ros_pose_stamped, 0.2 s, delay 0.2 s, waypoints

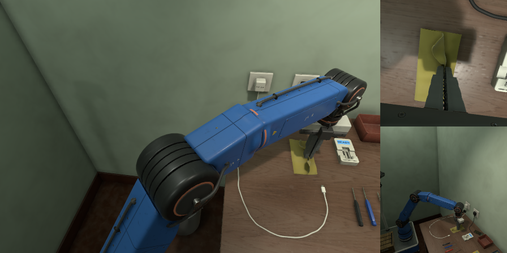R 813 -673 780, 0 0 -100, 1 -100 0, 3. Camera 253 -389 1449, 68 15 -71, 16 -99 -5
pose: {position: {x: 0.8133, y: -0.6727, z: 0.7801}, orientation: {x: 1.000, y: 0.007, z: 0.002, w: 0.001}}
gripper: {position: 0.0028}

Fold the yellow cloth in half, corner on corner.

pose: {position: {x: 0.8130, y: -0.6730, z: 0.7798}, orientation: {x: 1.000, y: 0.005, z: -0.002, w: 0.001}}
gripper: {position: 0.0298}
